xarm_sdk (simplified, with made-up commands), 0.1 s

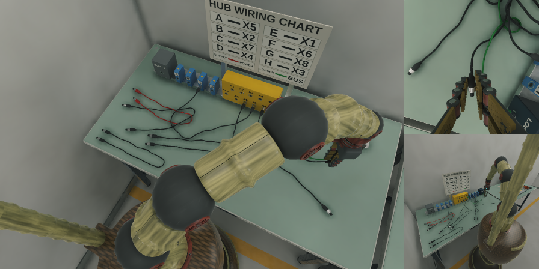R 576 -394 951, -1 0 -100, 92 39 -1, 14. Base. Camera 76 -202 1923, 37 27 -89, 44 -89 -9
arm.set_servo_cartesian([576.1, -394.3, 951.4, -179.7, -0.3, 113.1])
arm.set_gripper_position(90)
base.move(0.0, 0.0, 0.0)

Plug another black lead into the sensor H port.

arm.set_servo_cartesian([604.6, -383.3, 962.0, -179.8, -0.2, 135.6])
arm.set_gripper_position(50)
